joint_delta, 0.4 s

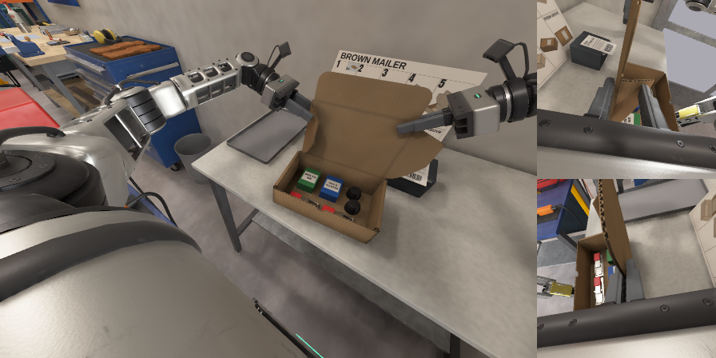R joints 82 18 -65 54 -60 79 -61, 559 10 1070, -13 81 -57, 99 11 -6, 3. L joints 68 56 -63 73 143 -74 105, 522 215 1056, 8 -94 -34, -99 -11 6, 35. Torso joints 414. Base. Head 36 48. Camera 104 46 1285, 54 39 -74, 59 -81 0

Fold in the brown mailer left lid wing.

R499501499506498495504497 L502486498505492515510493 B500500500 E501500
